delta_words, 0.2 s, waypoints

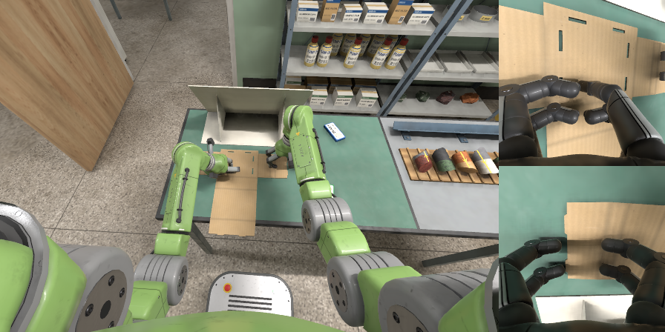R 132 730 463, -7 100 -2, -100 -7 -3, 45, tips 18 -31 130, 18 30 131, -18 30 131, -18 -31 130. L -80 718 435, 37 85 36, 92 -38 -6, 0, tips 0 0 147, 18 -11 108, -18 -11 108, -18 11 108. Base. Head 4 58. Camera 1594, 0 85 53, 100 0 0

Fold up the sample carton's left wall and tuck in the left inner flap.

R down 2 away 1 tipaway 0 open 1t500500500i500500499m500500499r500500500 L down 10 near 1 tipnear 1t500502501i500500500m500500500r500500500 B500500500
